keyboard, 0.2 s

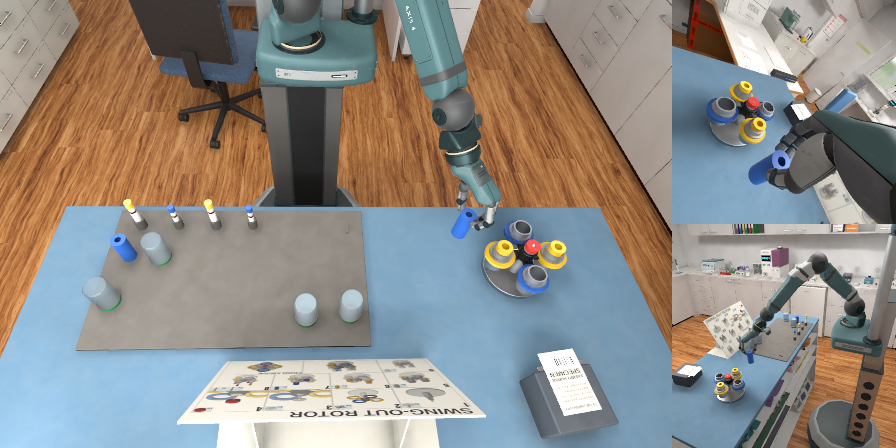R 314 678 498, 1 100 0, 60 -1 -80, 26, tips 15 26 124, 21 66 126, 4 68 125. Base. Camera 862, 3 83 56, 100 -4 0

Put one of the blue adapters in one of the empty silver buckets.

> d48 r4 w6 q4 x15
